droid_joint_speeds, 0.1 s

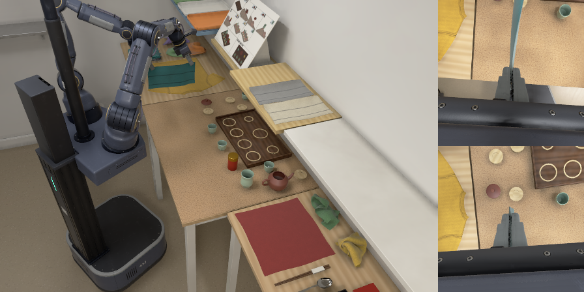R joints -36 47 -12 68 -33 63 67, 605 -33 1126, 37 -20 -91, -47 -88 0, 2. L joints -21 12 8 115 -29 40 17, 429 69 1126, 37 -19 -91, -46 -89 0, 2. Torso joints 594. Base. Camera -546 -1242 1993, 57 49 -65, 67 -74 3

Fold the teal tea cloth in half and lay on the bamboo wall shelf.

[0.04, -0.26, 0.02, 0.13, 0.02, 0.04, -0.15, 1.00, -0.13, -0.06, 0.10, -0.13, 0.14, 0.21, 0.13, 1.00, 0.000, 0.000, 0.000, 0.00]
